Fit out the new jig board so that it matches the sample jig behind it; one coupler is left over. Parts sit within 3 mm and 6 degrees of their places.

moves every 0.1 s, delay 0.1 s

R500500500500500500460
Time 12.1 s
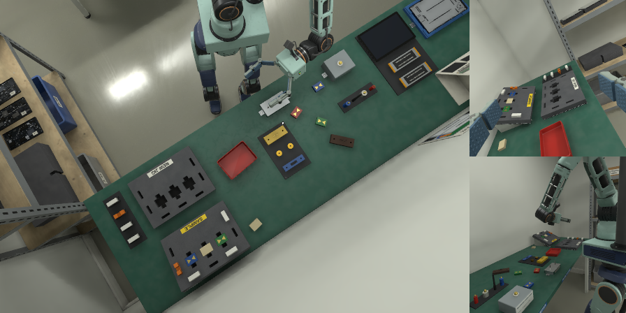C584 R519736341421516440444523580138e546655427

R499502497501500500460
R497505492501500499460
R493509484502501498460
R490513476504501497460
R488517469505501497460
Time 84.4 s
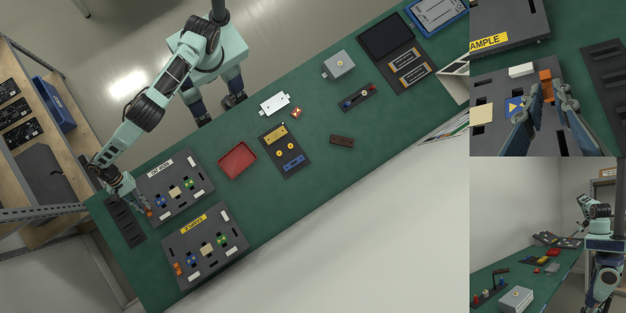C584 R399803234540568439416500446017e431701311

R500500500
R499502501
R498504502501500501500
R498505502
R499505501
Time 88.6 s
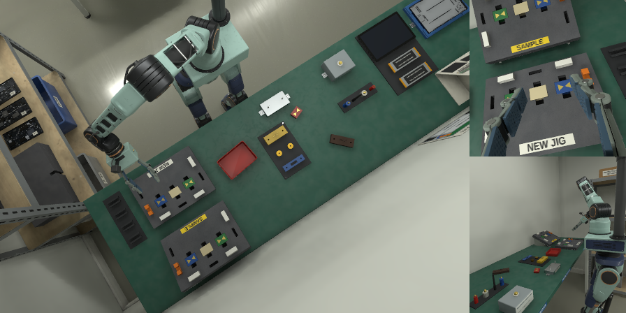C584 R410775259539570440416500445070e444668324

done
